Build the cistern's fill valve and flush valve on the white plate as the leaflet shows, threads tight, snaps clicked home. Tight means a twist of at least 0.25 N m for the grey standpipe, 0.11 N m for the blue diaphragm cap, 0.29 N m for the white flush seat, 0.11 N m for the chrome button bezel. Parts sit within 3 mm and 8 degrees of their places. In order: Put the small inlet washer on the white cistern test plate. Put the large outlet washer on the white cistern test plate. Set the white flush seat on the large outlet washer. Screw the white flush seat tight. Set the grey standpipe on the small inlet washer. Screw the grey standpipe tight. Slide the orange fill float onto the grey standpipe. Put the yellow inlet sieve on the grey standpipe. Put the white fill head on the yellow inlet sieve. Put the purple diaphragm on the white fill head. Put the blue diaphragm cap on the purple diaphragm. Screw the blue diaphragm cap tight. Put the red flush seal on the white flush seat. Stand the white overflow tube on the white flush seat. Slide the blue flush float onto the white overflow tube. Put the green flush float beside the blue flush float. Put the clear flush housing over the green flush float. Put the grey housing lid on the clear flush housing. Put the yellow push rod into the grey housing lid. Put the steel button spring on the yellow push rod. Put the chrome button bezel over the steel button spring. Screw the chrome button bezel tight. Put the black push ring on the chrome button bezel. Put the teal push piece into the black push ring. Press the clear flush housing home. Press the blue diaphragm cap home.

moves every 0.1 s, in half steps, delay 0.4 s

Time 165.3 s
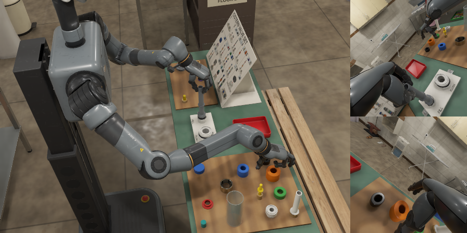C545 R573809486500600499599500516096t517487622i529606624m506607624r487540567e465753448 L508780569498600501405498532012t518466623i525438624m506438624r487460561e417766622

L504500499500600503500
L504500499500600503500
L503500498498600501500i499516493r500499499
L504500495500600500500
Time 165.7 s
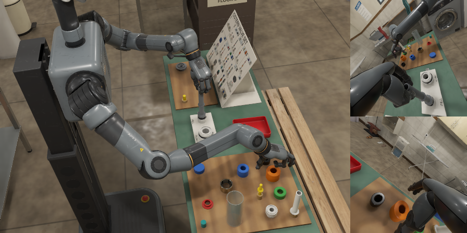C545 R573809486500600499599500516096t517487622i529606624m506607624r487540567e465753448 L508780568499600501459498591011t518466622i525438624m506438624r487459558e425753634

L504500495501592502500
L502500496501558502500
L501498494501522502500
hold
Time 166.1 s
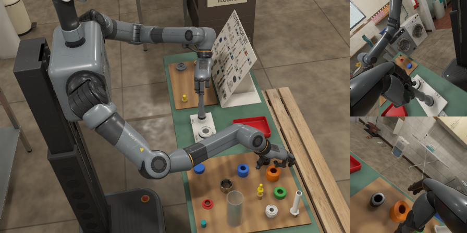C545 R573809486500600499599500516096t517487622i529606624m506607624r487540567e465753448 L508780567500600502531498595011t518466623i525439624m506438624r487458557e442746631

hold
hold
hold
hold
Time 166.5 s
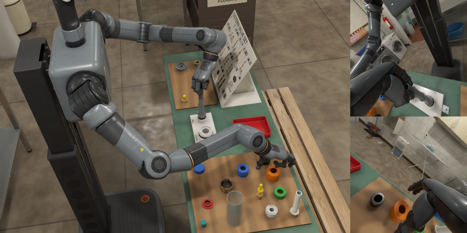C545 R573809486500600499599501516096t517487622i529606624m506607624r487540567e465753448 L508780567500600502554498584011t518466623i525438624m506438624r487458557e448743628

L501500494500496500500t502470486i499515494m500515492r500499500
L499500496500492500500t501485495i500507498m500507497
L499500496500480500500t500501500i500499500m500500501r500501500
L499502496500464500500m500499500r500501500
L500502497500434500500t501501500i500498500m500498500e448526520
L500502500501406502500t501500500i500498500m500497500
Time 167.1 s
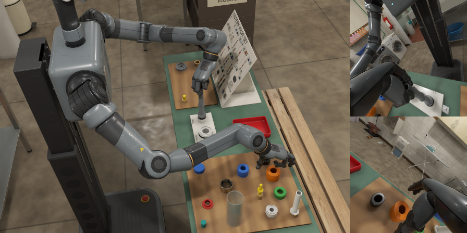C545 R573809486500600499599501516096t517487622i529606624m506607624r487540567e465753448 L508780567500600502552499585011t517466623i525438624m506438624r486457556e447744628

R500500503 L498502501502392499500t501502499i500496500m500495500
L497500500502390499500i500496500m500497500e417534517
L497498500499390498500
L499500498499390498500t499503500i500499500r500501504e435544484
